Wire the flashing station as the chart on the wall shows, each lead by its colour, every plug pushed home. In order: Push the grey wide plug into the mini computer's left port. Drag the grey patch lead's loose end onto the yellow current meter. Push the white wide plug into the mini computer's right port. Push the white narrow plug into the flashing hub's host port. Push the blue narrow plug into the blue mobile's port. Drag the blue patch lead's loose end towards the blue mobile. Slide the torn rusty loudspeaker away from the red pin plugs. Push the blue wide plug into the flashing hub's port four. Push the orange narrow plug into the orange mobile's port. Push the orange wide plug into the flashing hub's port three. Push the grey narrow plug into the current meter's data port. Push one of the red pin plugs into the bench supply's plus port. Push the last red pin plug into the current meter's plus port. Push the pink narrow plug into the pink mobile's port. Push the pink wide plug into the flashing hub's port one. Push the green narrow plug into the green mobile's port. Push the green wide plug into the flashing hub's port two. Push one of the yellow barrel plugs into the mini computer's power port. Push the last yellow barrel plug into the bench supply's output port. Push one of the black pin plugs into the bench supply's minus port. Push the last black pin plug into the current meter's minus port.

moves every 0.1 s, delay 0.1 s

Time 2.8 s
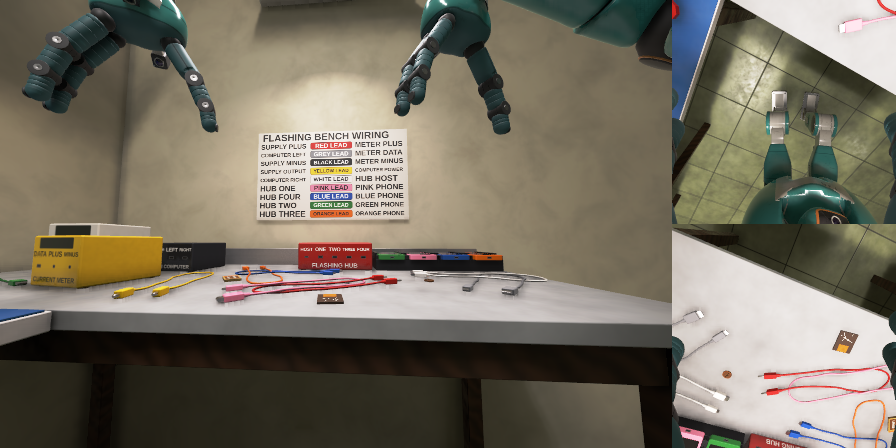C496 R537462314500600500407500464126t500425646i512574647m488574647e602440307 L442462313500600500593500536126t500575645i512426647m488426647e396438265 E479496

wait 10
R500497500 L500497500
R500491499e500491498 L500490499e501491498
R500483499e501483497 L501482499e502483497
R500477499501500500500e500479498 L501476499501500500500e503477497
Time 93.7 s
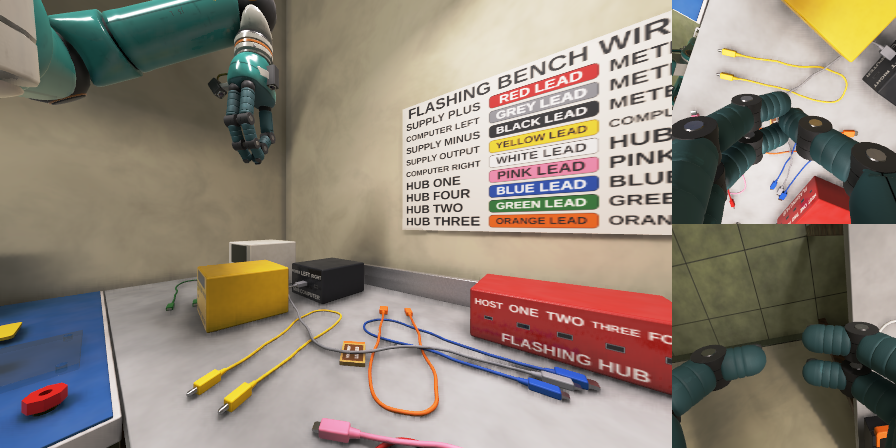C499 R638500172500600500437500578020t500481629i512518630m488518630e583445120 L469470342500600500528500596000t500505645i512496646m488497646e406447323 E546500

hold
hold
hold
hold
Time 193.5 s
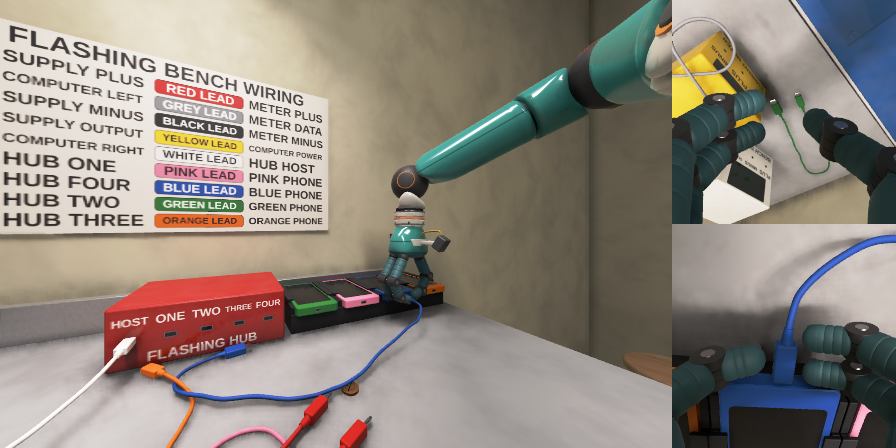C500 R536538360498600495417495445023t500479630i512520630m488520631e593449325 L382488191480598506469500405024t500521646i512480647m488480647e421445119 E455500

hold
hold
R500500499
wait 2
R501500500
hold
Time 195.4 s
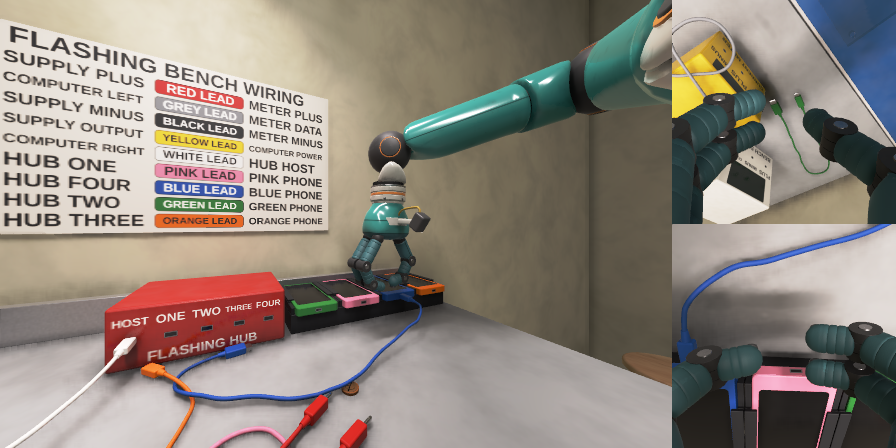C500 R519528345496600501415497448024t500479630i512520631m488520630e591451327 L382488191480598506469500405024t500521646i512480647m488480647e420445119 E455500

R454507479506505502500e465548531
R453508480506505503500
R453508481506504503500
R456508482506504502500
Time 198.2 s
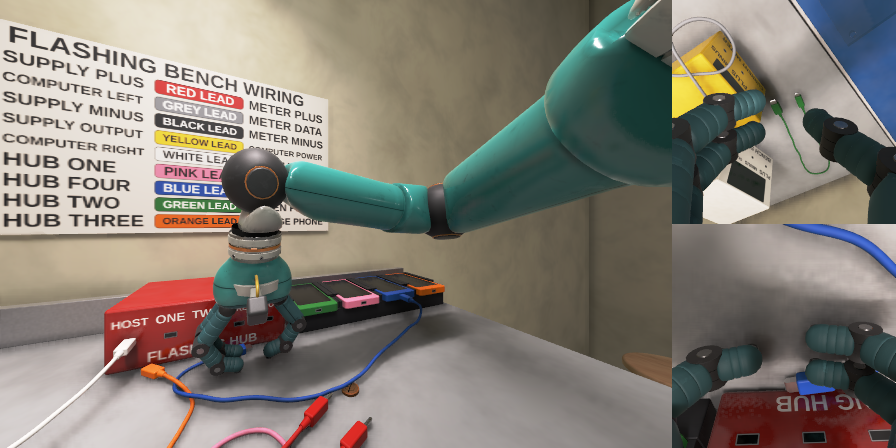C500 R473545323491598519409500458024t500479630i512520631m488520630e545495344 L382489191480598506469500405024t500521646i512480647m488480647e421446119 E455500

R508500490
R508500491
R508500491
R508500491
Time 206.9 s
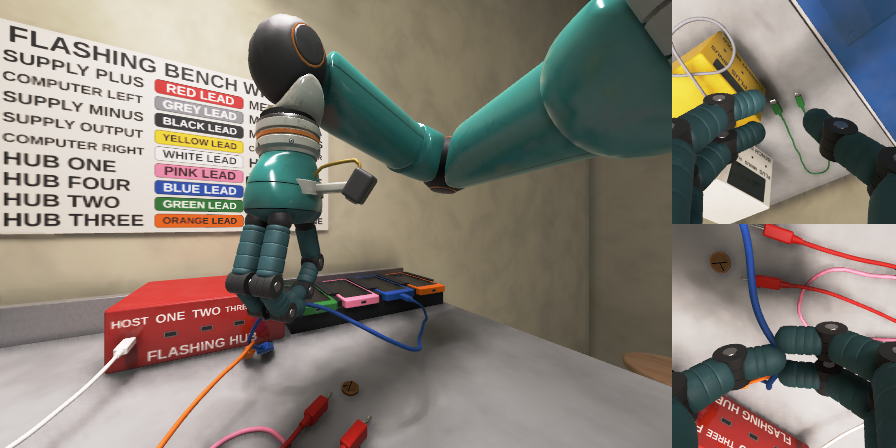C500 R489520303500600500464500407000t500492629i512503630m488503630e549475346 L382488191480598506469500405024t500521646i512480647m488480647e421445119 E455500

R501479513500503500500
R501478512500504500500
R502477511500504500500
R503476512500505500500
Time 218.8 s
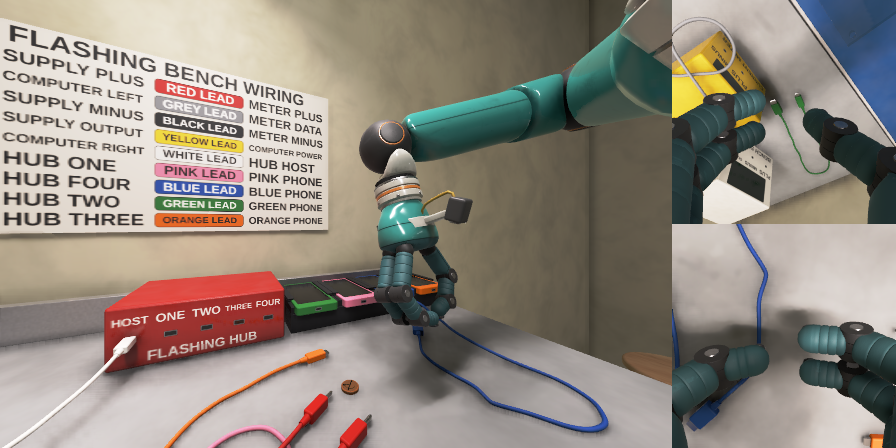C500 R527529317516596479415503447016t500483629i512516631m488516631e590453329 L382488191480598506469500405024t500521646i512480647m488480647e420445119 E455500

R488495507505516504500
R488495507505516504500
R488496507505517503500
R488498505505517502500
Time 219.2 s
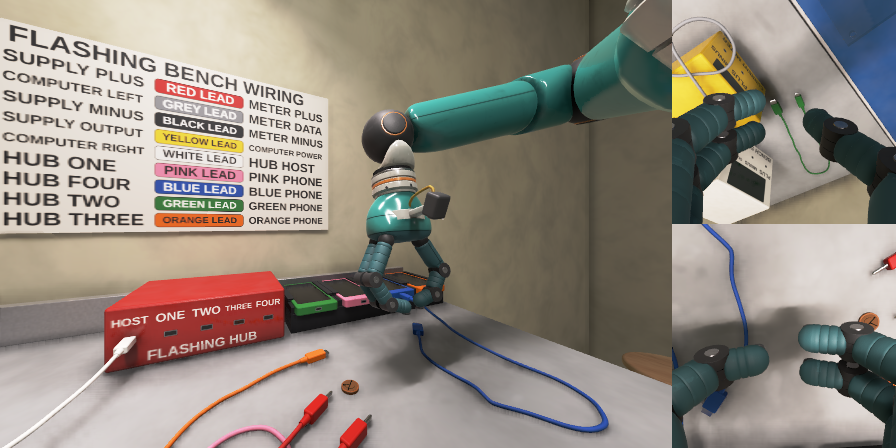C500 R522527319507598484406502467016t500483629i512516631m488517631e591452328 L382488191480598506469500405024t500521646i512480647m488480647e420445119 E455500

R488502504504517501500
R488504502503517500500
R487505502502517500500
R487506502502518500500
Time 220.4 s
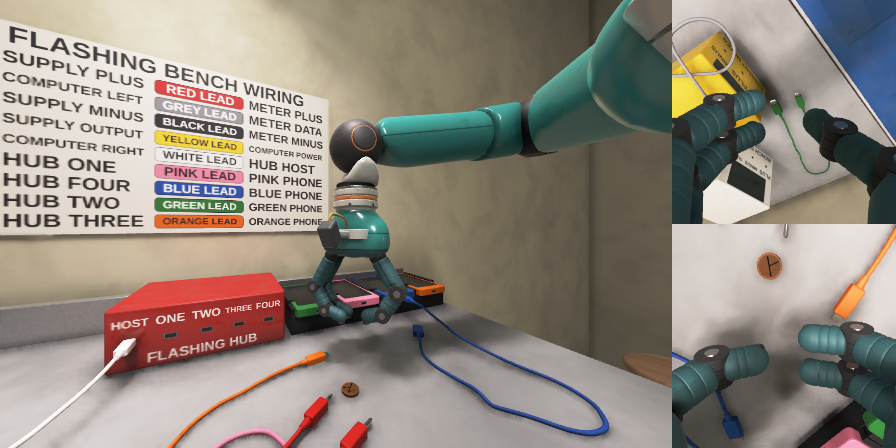C500 R507535329499600496411501545016t500483629i512516631m488517631e580464344 L383491197480598506469500405024t500521646i512480647m488480647e421447125 E455500

R488506503502517499500
R488505503502515500500
R491504502502511500500
R495502501502507500500
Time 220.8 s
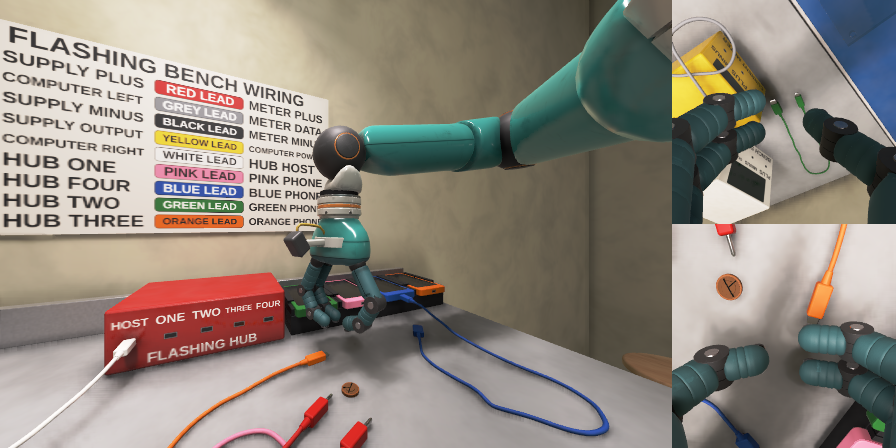C500 R501537331500600499425501566016t500483629i512516631m488517631e574468347 L383491197480598506469500405024t500521646i512480647m488480647e421447125 E455500

R497501501
R499500500500501500500
Re499496500
hold
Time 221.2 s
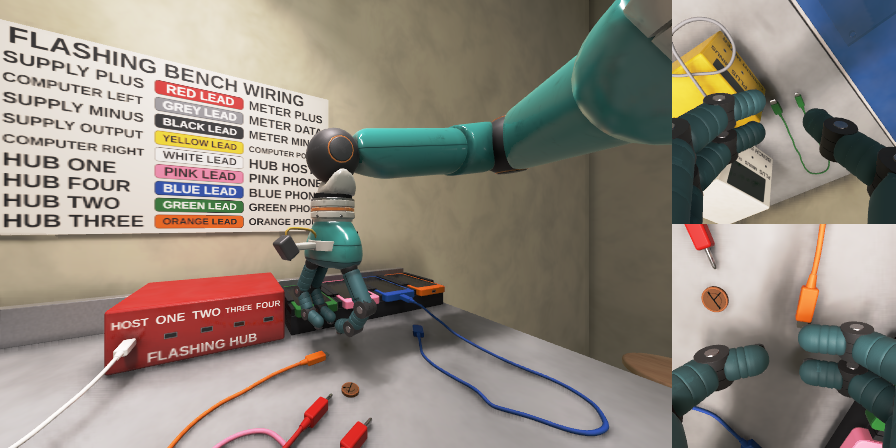C500 R499536325500600500430500571016t500483629i512516631m488517631e571468342 L382489191480598506469500405024t500521646i512480647m488480647e421446119 E455500

hold
B499501500
B491504500
B478508500
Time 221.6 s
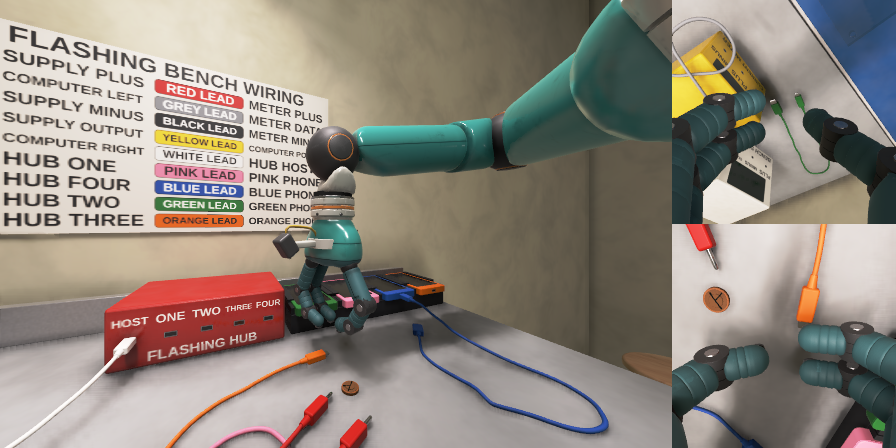C500 R499535325500600500430500571016t500483629i512516631m488517631e571466341 L382488191480598506469500405024t500521646i512480647m488480647e421445119 E455500

B468512500
B467512499
B478508499
hold
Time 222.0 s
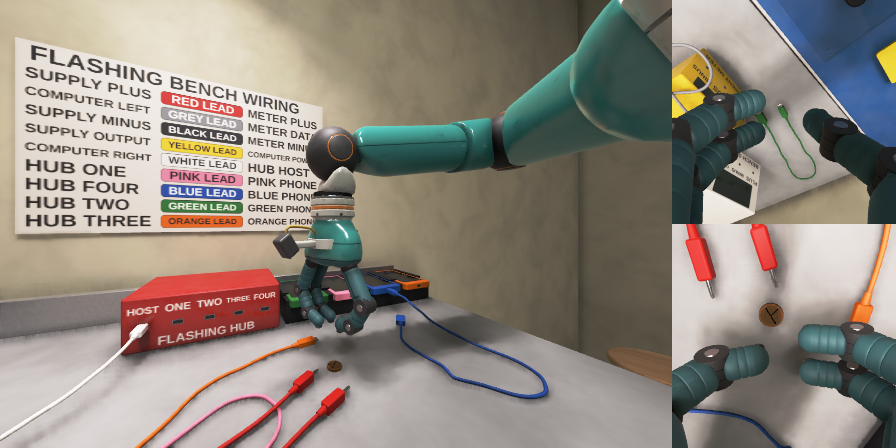C500 R500535323500600500430500571016t500483629i512516631m488517631e572467340 L382489189480598507469500405024t500521646i512480647m488480647e421446117 E455500

hold
hold
hold
hold
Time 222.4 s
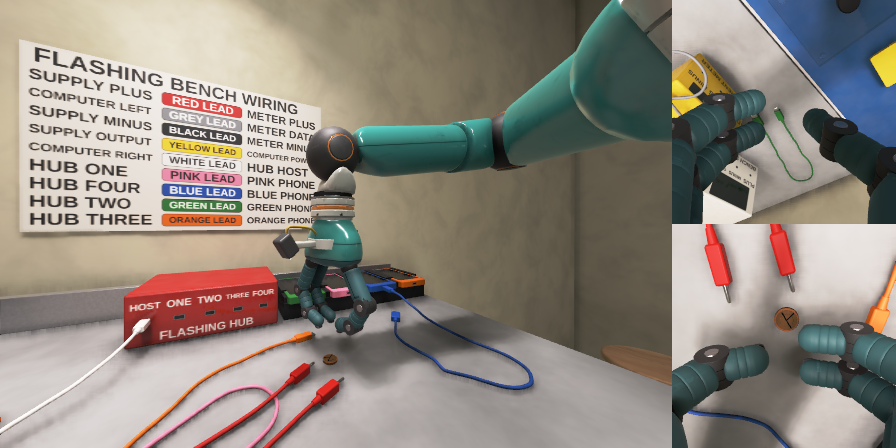C498 R500533326500600500430500572016t500483629i512516631m488517631e572464341 L381486193480598506468500405024t500521646i512480647m488480647e420443120 E455500

hold
hold
hold
hold
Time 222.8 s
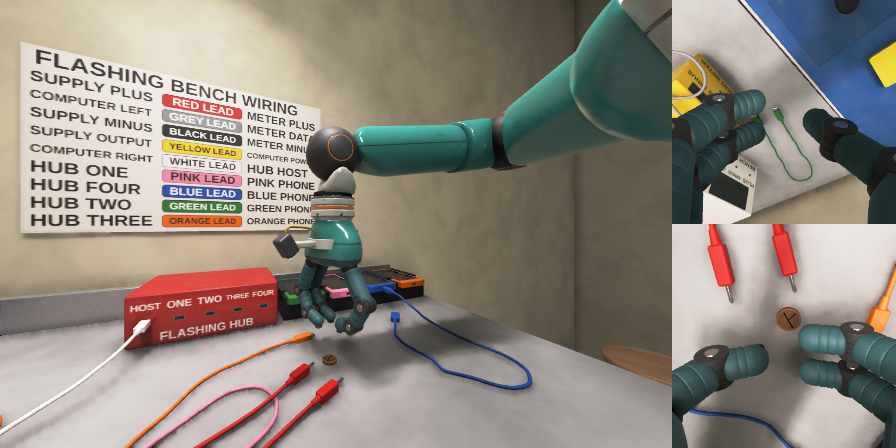C498 R500533326500600500430500572016t500483629i512516631m488517631e572464342 L381487193480598507468500405024t500521646i512480647m488480647e419444121 E455500

R501502500
R501505500
R500508499
R500511499
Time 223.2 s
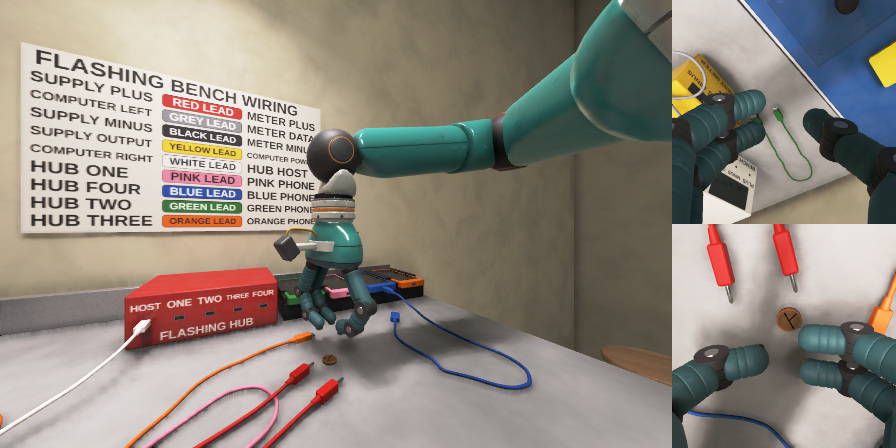C498 R500534326500600500430500572016t500483629i512516631m488517631e572465342 L381486193480598507468500405024t500521646i512480647m488480647e419444121 E455500

R500513499
R500512499
R500508500
R499505500
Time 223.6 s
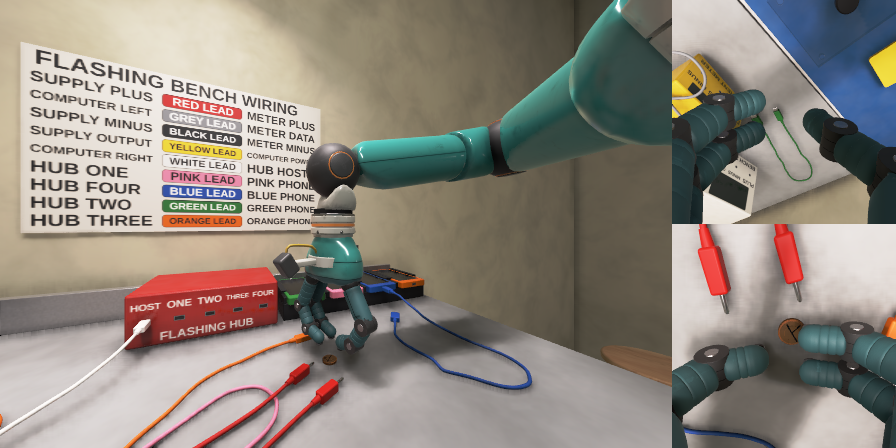C498 R500539326500600500430500572016t500483629i512516631m488517631e572467342 L381486193480598507468500405024t500521646i512480647m488480647e419444121 E455500

hold
hold
hold
R500504500500499500500
R500507500
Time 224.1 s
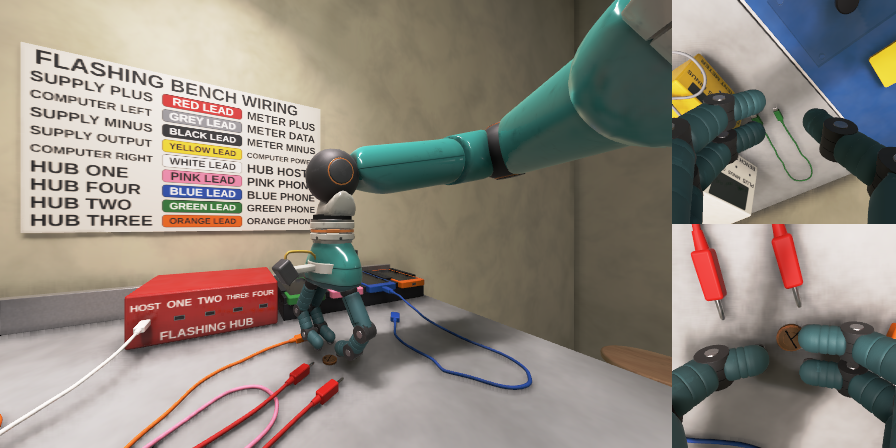C498 R500541326500600500430500572016t500483629i512516631m488517631e571468342 L381486193480598507468500405024t500521646i512480647m488480647e419444121 E455500

R500509500
R499509500
hold
R500502500
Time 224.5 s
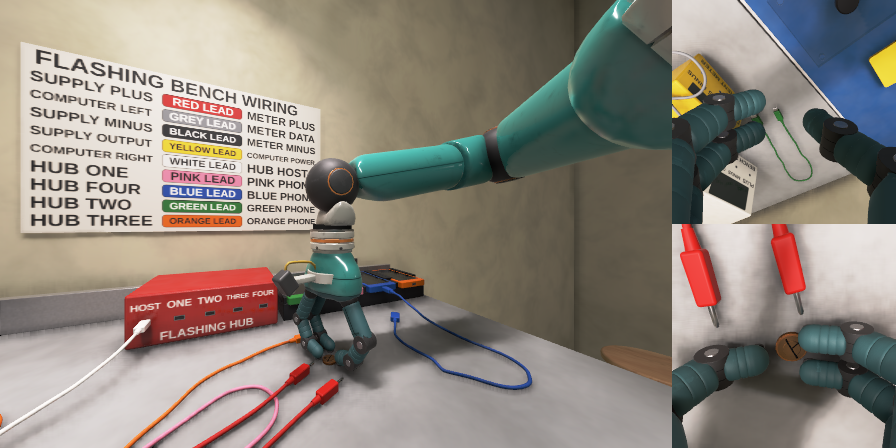C498 R500544326500600500430500571016t500483629i512516630m488516630e571470343 L381486193480598507468500405024t500521646i512480647m488480647e419444121 E455500

Ri500501500
hold
Rt500504500i500496500m500496500
Rt500505500
Ri500496501m500496501
Rt500504500i500496501m500496501
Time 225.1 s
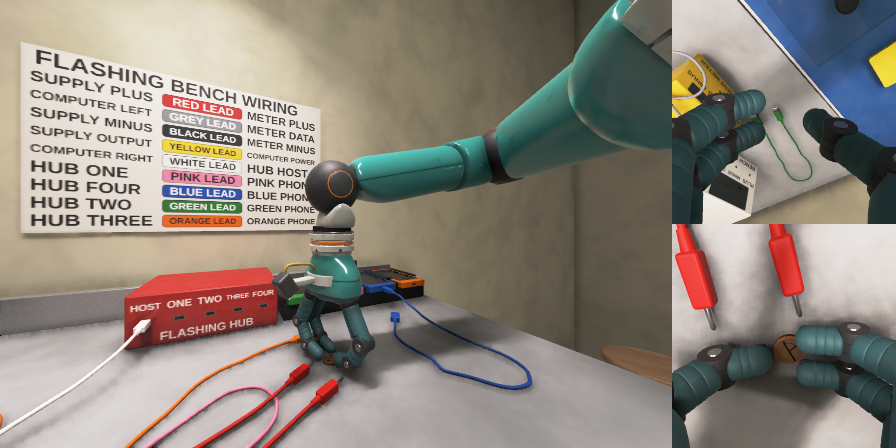C498 R500544326499600500430500571011t500485629i512513630m488514630e571470343 L381487193480598507468500405024t500521646i512480647m488480647e419444121 E455500

Rt500503500i500496501m500496501
Rt500498500i500496501m500496501
R500501500i500495501m500496501
Rm500495501
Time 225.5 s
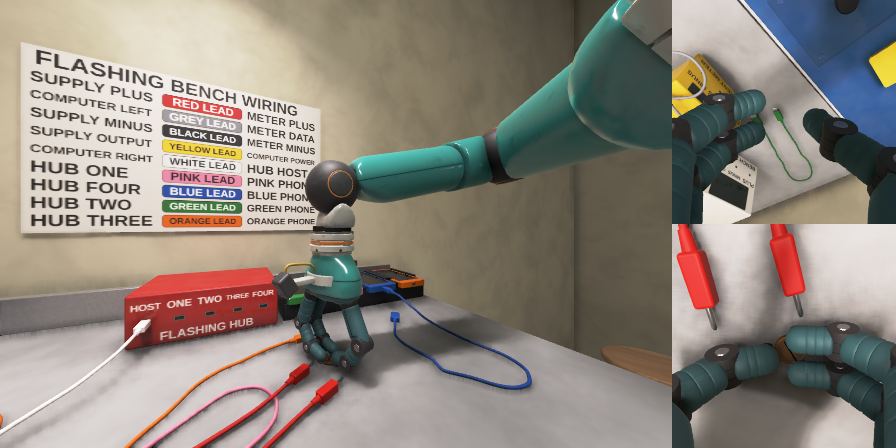C498 R500544326500600500430500571004t500488630i512509630m488509630e571470343 L381487193480598507468500405024t500521646i512480647m488480647e419444121 E455500

Rt500502500i500500499m500500499
Rt500506498i500499499m500499499
hold
hold
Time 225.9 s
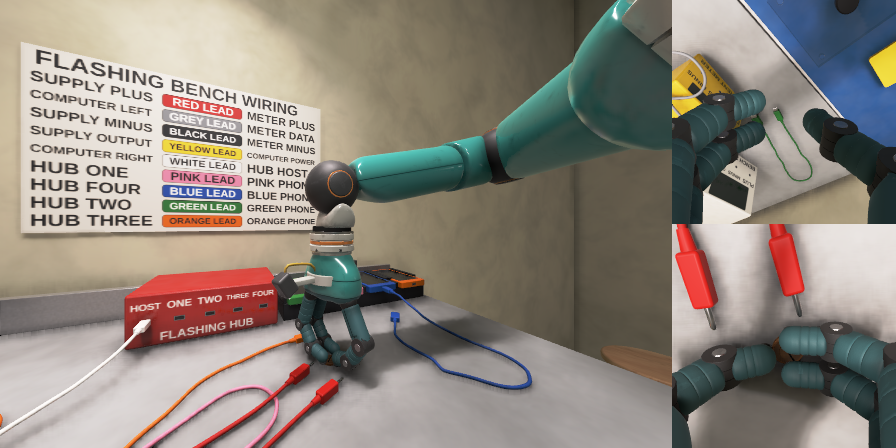C498 R500545326500600500430500571001t500487629i512506630m488506630e571470343 L381486193480598507468500405024t500521646i512480647m488480647e419444121 E455500

Rt500503499m500499500
Ri500499500
Rm500499500
Rt500501500i500499500m500499500
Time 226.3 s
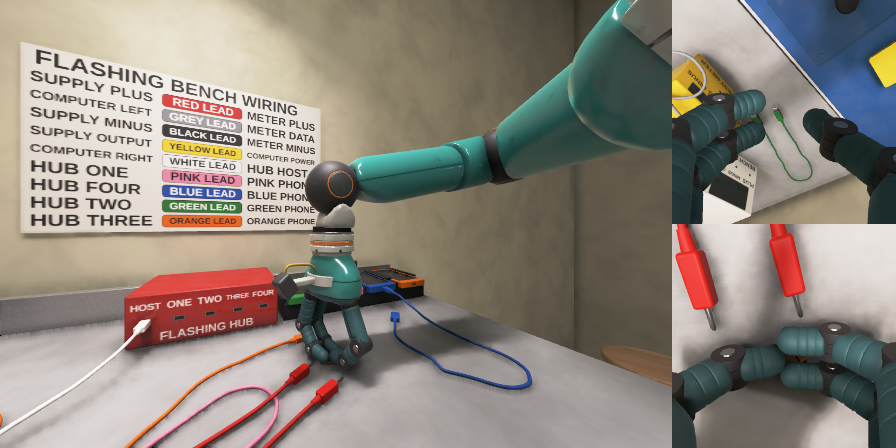C498 R500545326500600500430500571000t500492628i512504629m488504629e571470343 L381486193480598507468500405024t500521646i512480647m488480647e419444121 E455500

Rt500501500
Ri500499500m500499500
R502500500500498500500t500501500
R505499500500496500500t500501500
R509499501500493500500i500499500m500499500
R513499503500490500500t500501500
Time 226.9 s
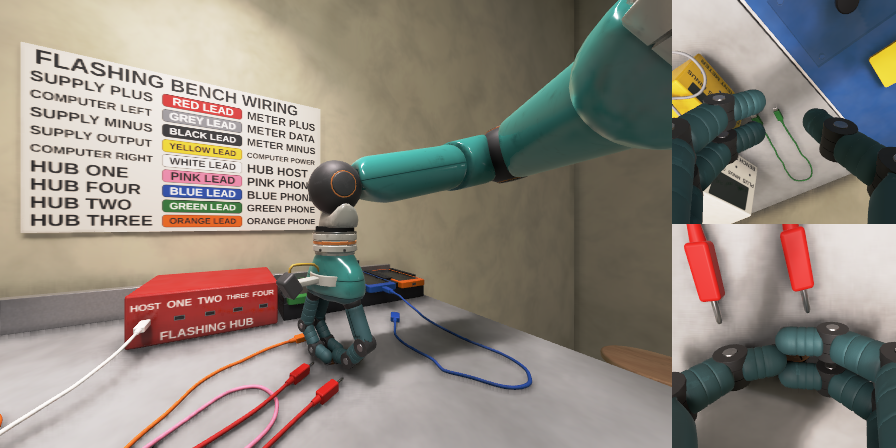C498 R501544326500600500427500568000t500493628i512504629m488504629e572469342 L381486193480598507468500405024t500521646i512480647m488480647e419444121 E455500

R516499503500488499500
R517500502500488500500i500499500m500499500
R517501501500488500500
R517501502500487500500t500502500
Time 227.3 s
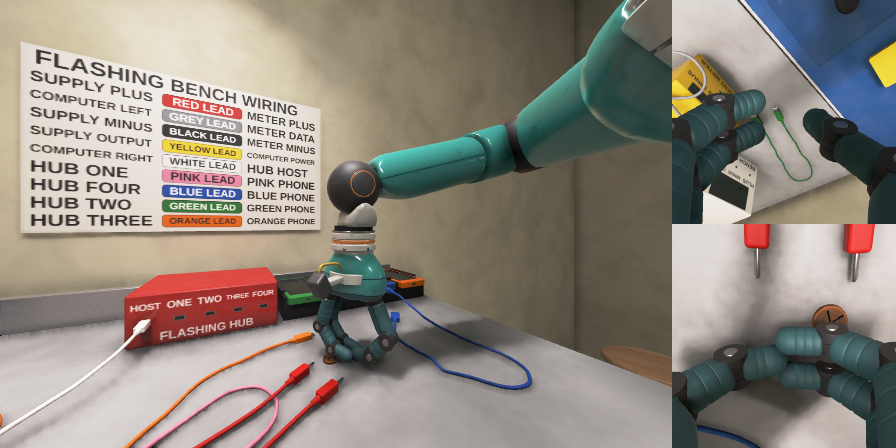C498 R508544327500600500416500554000t500493628i512503630m488504629e578466340 L381486193480598507468500405024t500521646i512480647m488480647e419444121 E455500

R516501502500488500500m500499500
R515500501500489500500t500502499i500498499
R511500501500492500500m500498500
R507501501500495500500m500498499
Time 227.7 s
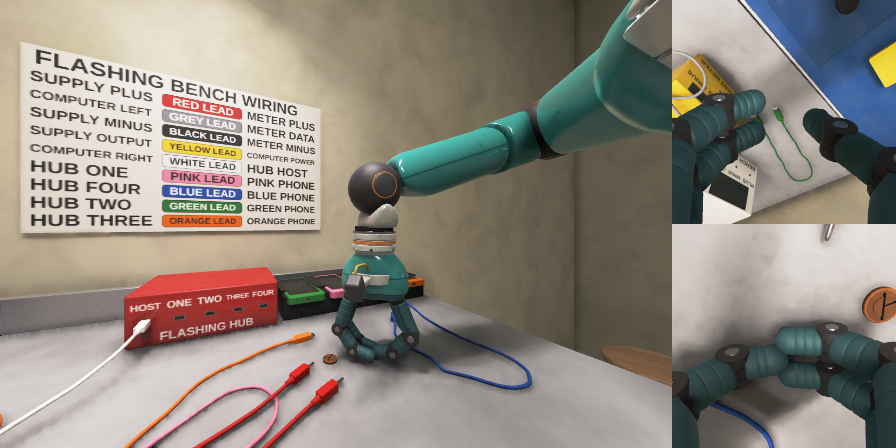C498 R515544327500600500408500539000t500494629i512503630m488504630e584461336 L381486193480598507468500405024t500521646i512480647m488480647e419444121 E455500

hold
R501500501
hold
hold
hold
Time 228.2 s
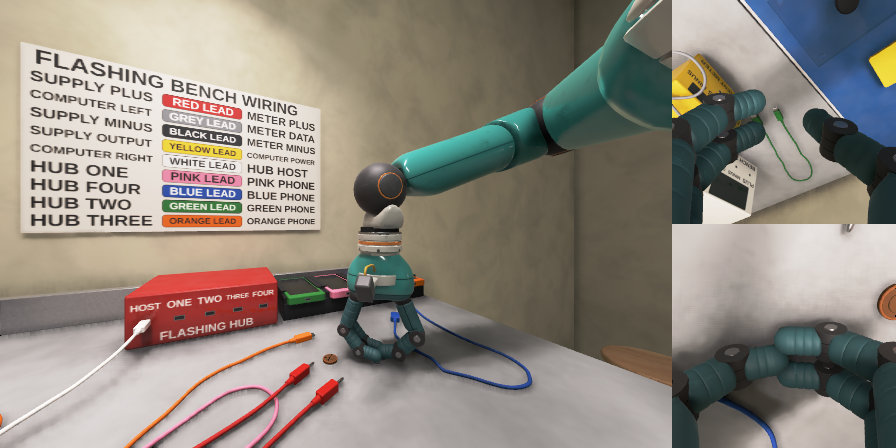C498 R516545328500600500407500536000t500494628i512503630m488503630e586460335 L381486193480598507468500405024t500521646i512480647m488480647e419444121 E455500

Rt500497500i500503500m500503500
Rt500490502i500512501m500512501
Rt500485502i500516501m500516501
Rt500487502i500515501m500515501
hold
Rt500497499
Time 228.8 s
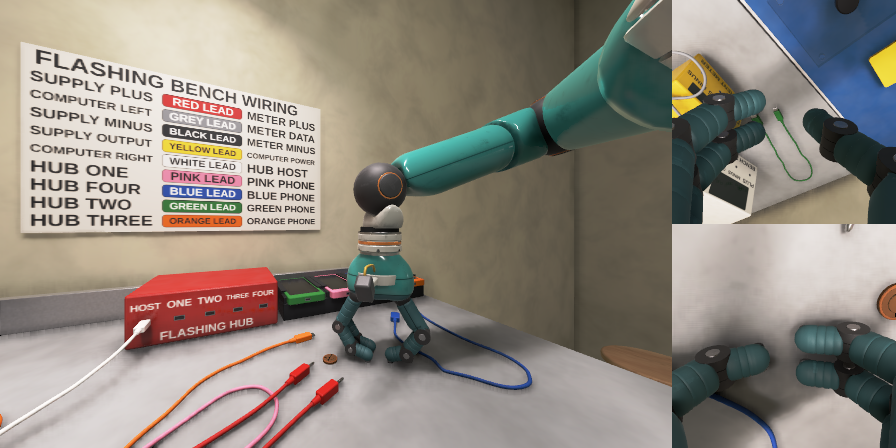C498 R516545328500600500407500536018t500481630i512516630m488516631e586460335 L381486193480598507468500405024t500521646i512480647m488480647e419444121 E455500

hold
hold
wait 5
R500496500
R500493500
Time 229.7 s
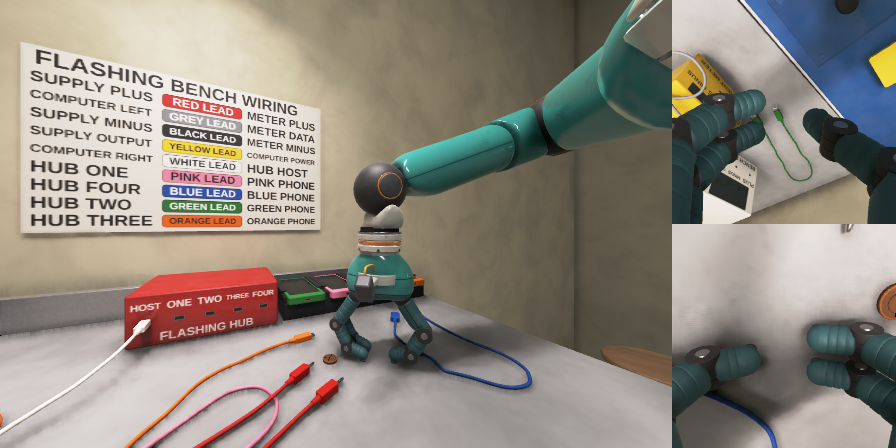C498 R516545328500600500407500536026t500478629i512521631m488521631e586460335 L381486193480598507468500405024t500521646i512480647m488480647e419444121 E455500

R501490503500499500500
R504488508500498499500
R511490519500496499500
R517492529500494500500
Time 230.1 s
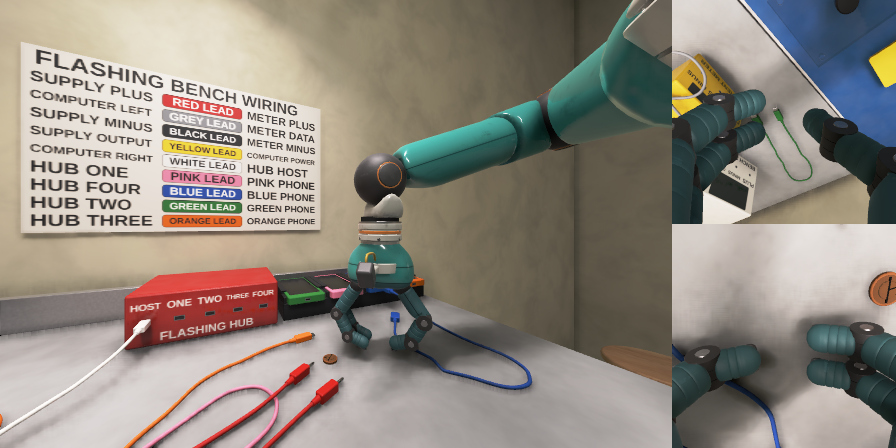C498 R517541329500600500406500534026t500478629i512521631m488521631e587458333 L381486193480598507468500405024t500521646i512480647m488480647e419444121 E455500

R520493535499492501500
R521494538500492500500
R520498541500493500500
R518502540500494500500
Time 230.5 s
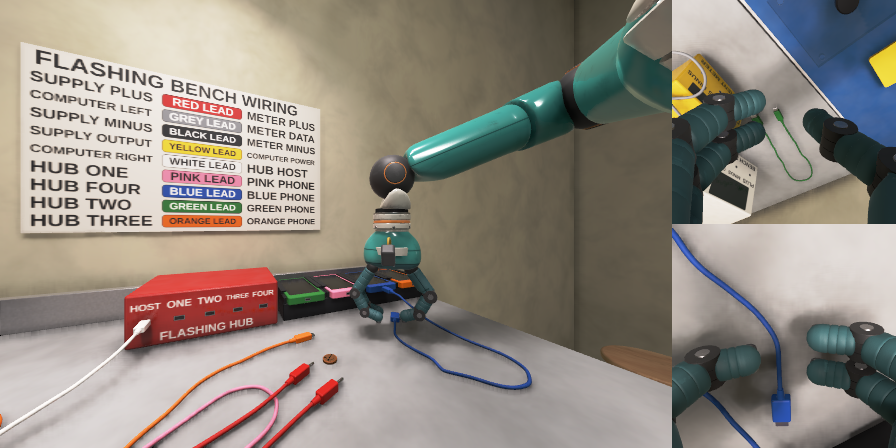C498 R525537344500600500403500524026t500478629i512521631m488521631e593452328 L381486193480598507468500405024t500521646i512480647m488480647e419444121 E455500

R511506531500496500500
R503508520501498500500
R500506509
hold
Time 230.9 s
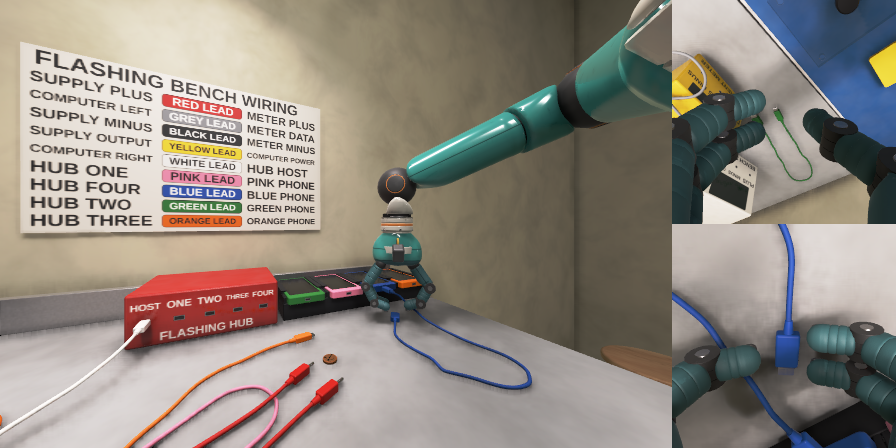C498 R530539357500600499402500518026t500478629i512521631m488521631e593452328 L381486193480598507468500405024t500521646i512480647m488480647e419444120 E455500

hold
R500500500
Rt500503500i500498500m500498500
R496496492500504500500t500502500i500499500m500499500
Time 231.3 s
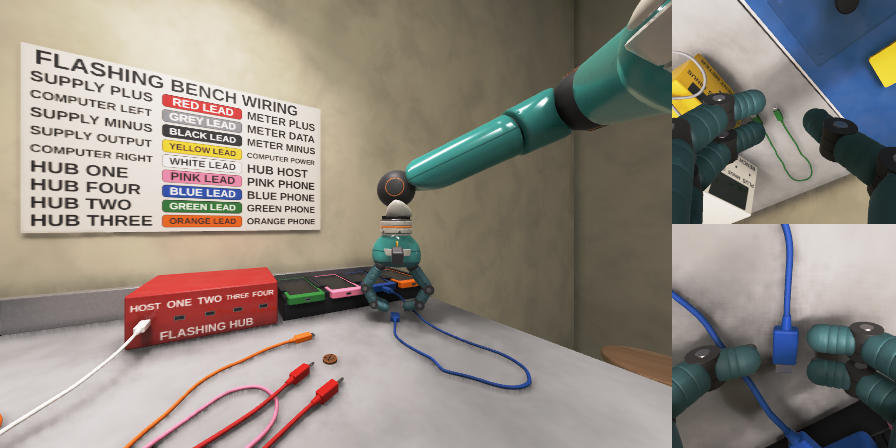C498 R530540358500600500402500518026t500478629i512521631m488521631e592453328 L381486193480598507468500405024t500521646i512480647m488480647e419444121 E455500

R489492481500509500500
R481492473500513500500i500499500m500499500
R475495468500516500500t500502499i500498499m500498499
R472498468500518500500t500503499i500497499m500497499
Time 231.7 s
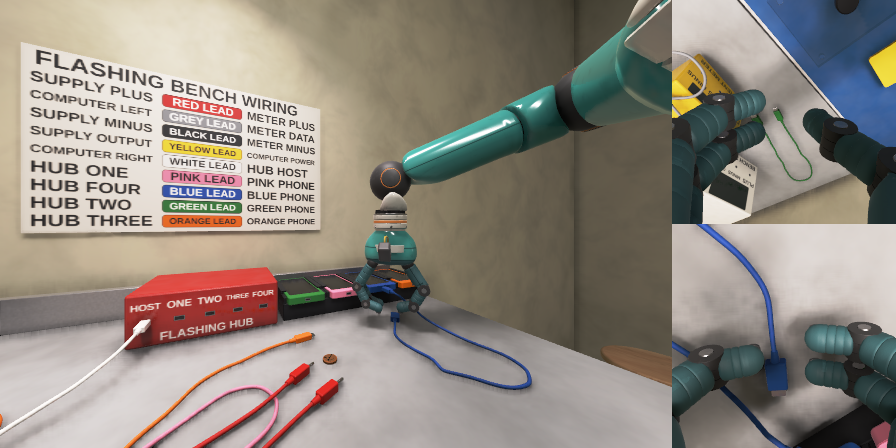C498 R524537349500600500405500533023t500480629i512519631m488520631e592453329 L381486193480598507468500405024t500521646i512480647m488480647e419444121 E455500

R472502469499518500500t500499500i500499500m500499500
R470503470499518500500t500501500i500499500m500499500e478515517
R469501471500519500500t500499501i500501501m500500501
R470501472500518500500t500502500i500499500m500499500
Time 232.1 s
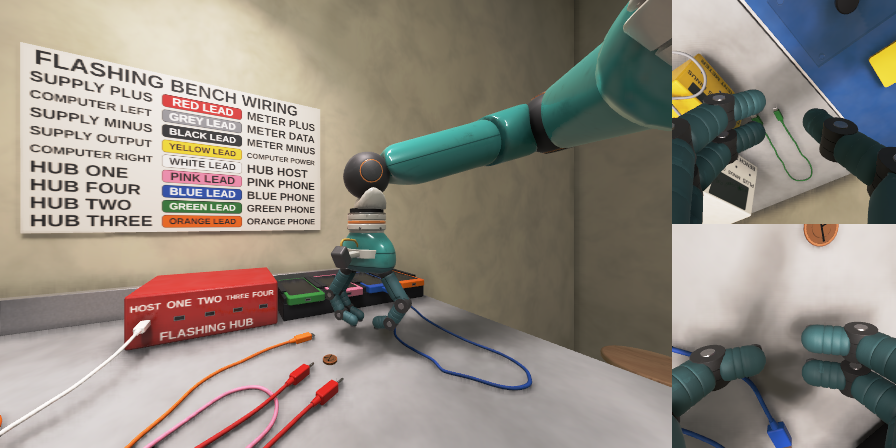C498 R511538336500600500418500557020t500481629i512518630m488518630e585459335 L381486193480598507468500405024t500521646i512480647m488480647e419444121 E455500

R474504474500515500500t500500501
R480508482500510500500t500501500
R488512491
R494512497
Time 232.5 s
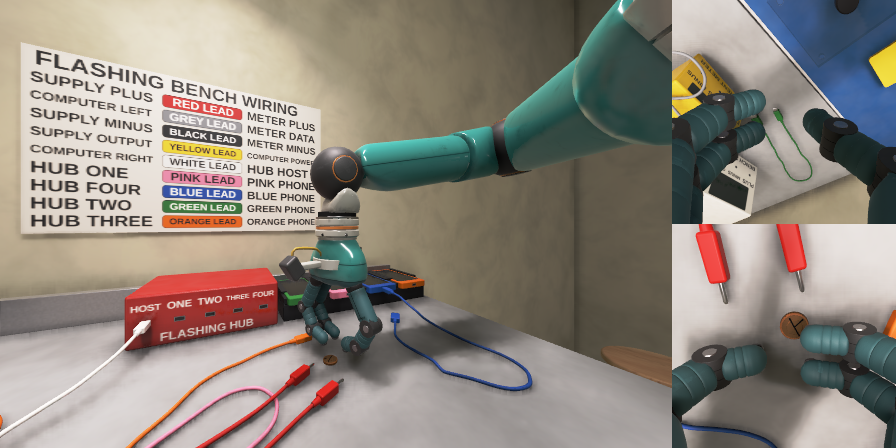C498 R501541326500600500430500571018t500482629i512517630m488517630e572468342 L381487193480598507468500405024t500521646i512480647m488480647e420444120 E455500

R497510499
R499507500
R500506500
R500505500
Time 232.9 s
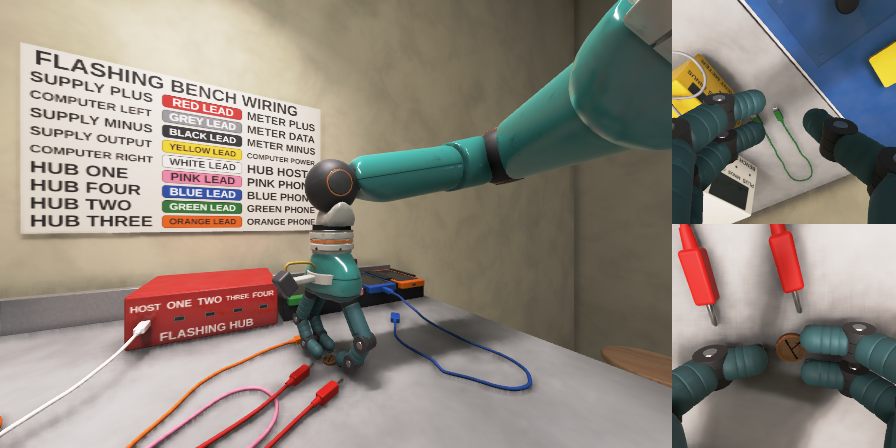C498 R500544326500600500430500571018t500482629i512517630m488517630e571470342 L381487193480598507468500405024t500521646i512480647m488480647e419444120 E455500

R500504500
R500504499
Rm500501502
hold
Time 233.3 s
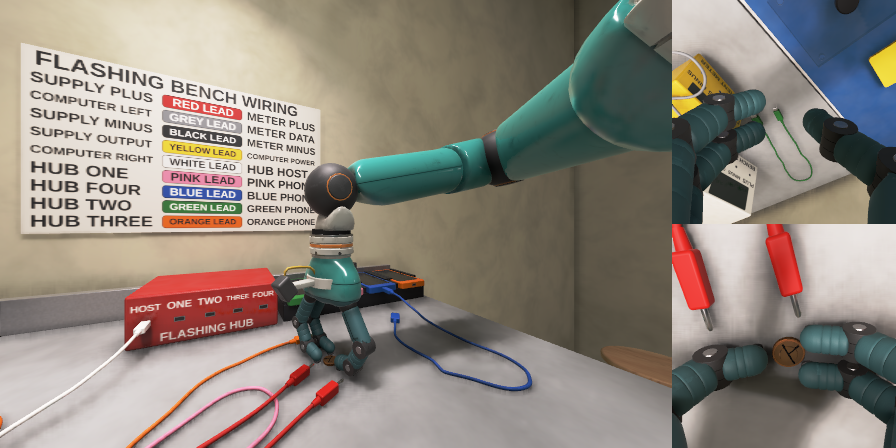C498 R499545326500600500430500571017t500482629i512517630m488516628e570471343 L381487193480598507468500405024t500521646i512480647m488480647e420444121 E455500

Rm500502503
Rm500502504
Rt500505500i500495500m500498503
hold
R501502499t500504500m500497502
Rt500501499i500500499m500501501
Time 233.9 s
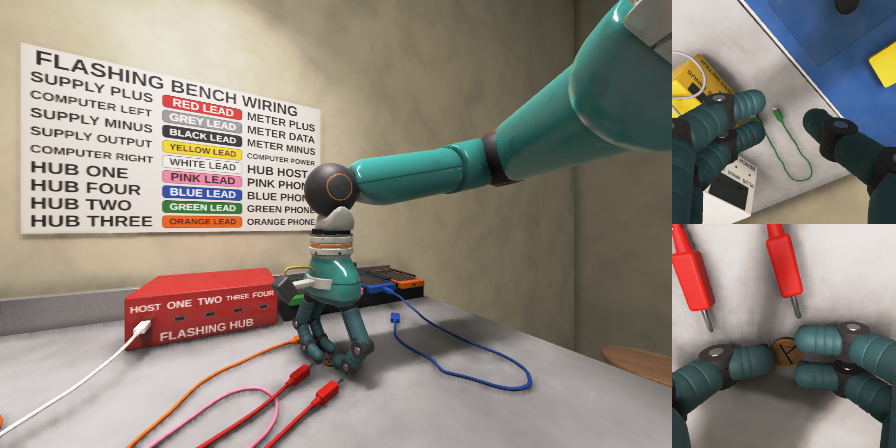C498 R499545326500600500430500571011t500485629i512513630m488513628e570471343 L381487193480598507468500405024t500521646i512480647m488480647e420444121 E455500

hold
Rt500501499i500499499m500501501
Ri500499500m500501502
R501501500
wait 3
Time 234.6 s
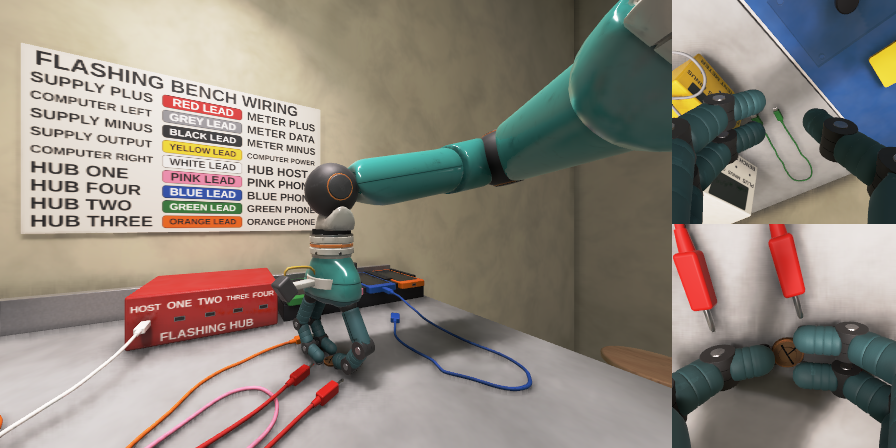C498 R500545326500600500430500571010t500486629i512513630m488512628e570471343 L381487193480598507468500405024t500521646i512480647m488480647e420444121 E455500

hold
R503501501499499500500
R505501501499497500500
R509501501500494500500
R512501501500492500500t500501500
R514500502500491500500
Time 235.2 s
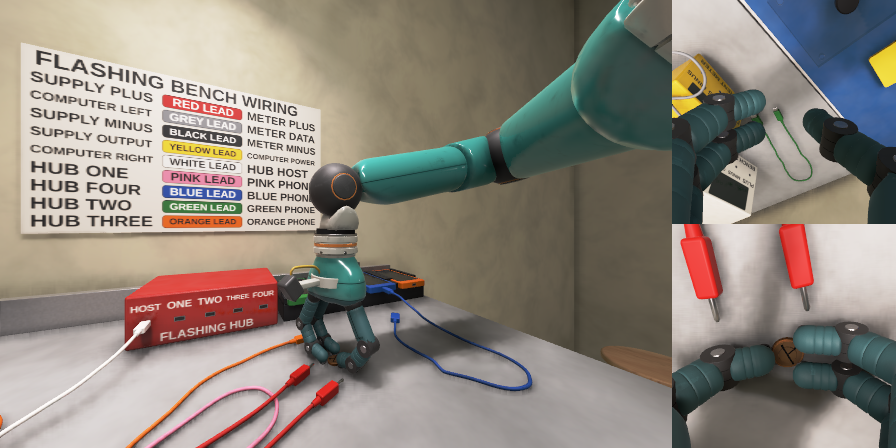C498 R501545326500600500427500568010t500486629i512513630m488512628e573470342 L381487193480598507468500405024t500521646i512480647m488480647e420444120 E455500

R515500502500490500500
R514501501500489500500m500500501
R514501501500489499500
R514501501499490499500i500499500
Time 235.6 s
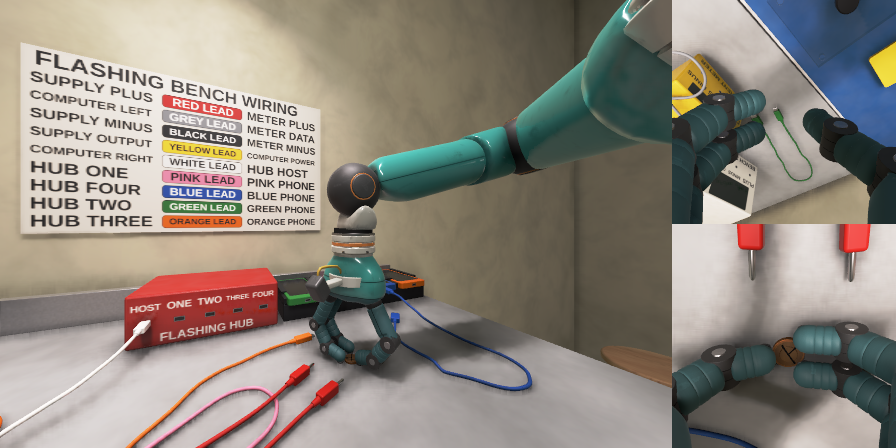C498 R507545327499600500417499556009t500486629i512513630m488513629e578466339 L381487193480598507468500405024t500521646i512480647m488480647e420444120 E455500

R514501501499490500500t500501500
R513501501500490500500i500499500
R512501501500491500500
R509501501500493500500i500499500m500500501
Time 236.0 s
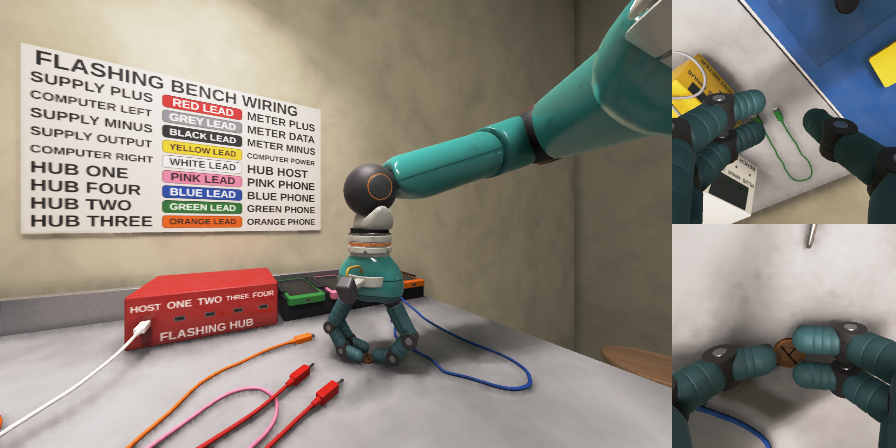C498 R513545327500600500410500543008t500487629i512513630m488512629e583462337 L381487193480598507468500405024t500521646i512480647m488480647e420444120 E455500

R505500501500496500500
hold
Rt500501500
hold
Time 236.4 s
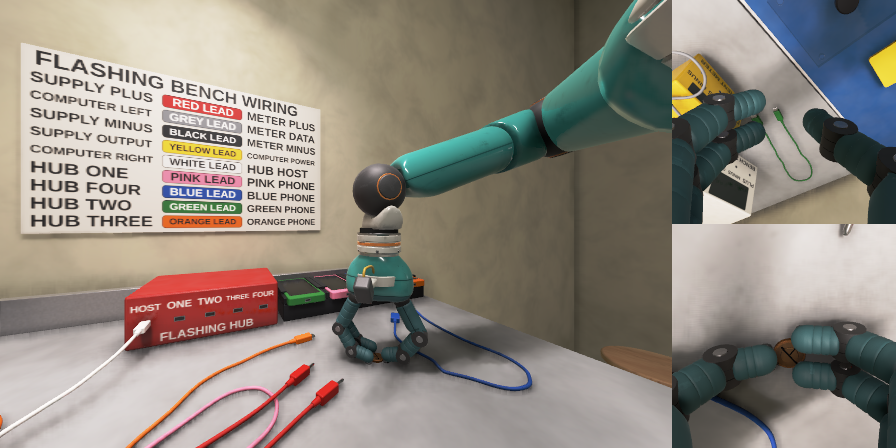C498 R516545327500600500407500536008t500487629i512512630m488512629e585461335 L381487193480598507468500405024t500521646i512480647m488480647e420444120 E455500

Ri500499500
hold
Rt500499500i500501500m500502501
Rt500494500i500505500m500505501
Rt500491500i500508500m500508501
Rm500508501
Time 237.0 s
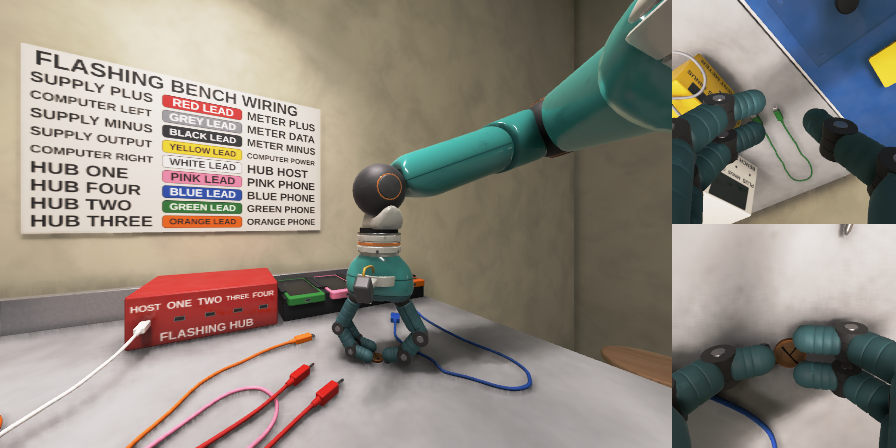C498 R516545327500600500407500536015t500483629i512516630m488515629e585461335 L381487193480598507468500405024t500521646i512480647m488480647e420444120 E455500

Rm500508502
Rm500507502
hold
Rm500505502
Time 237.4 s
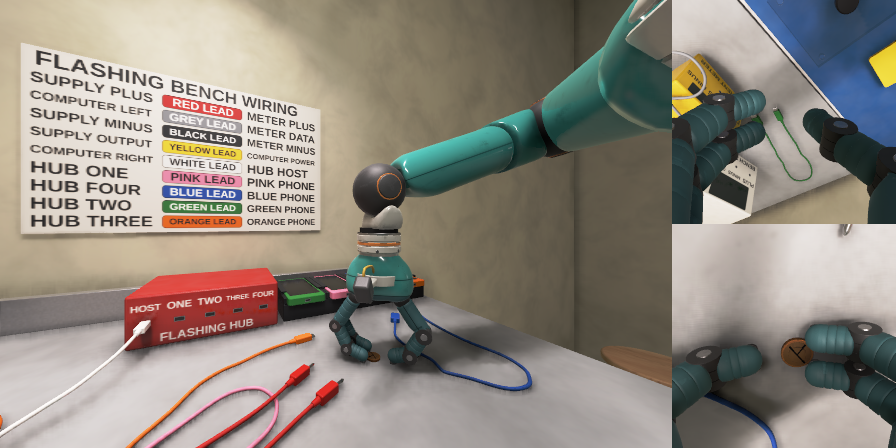C498 R516545327500600500407500536025t500478629i512520631m488521629e585461335 L381487193480598507468500405024t500521646i512480647m488480647e420444120 E455500

Rm500504503
Rm500503503
hold
Rm500502503
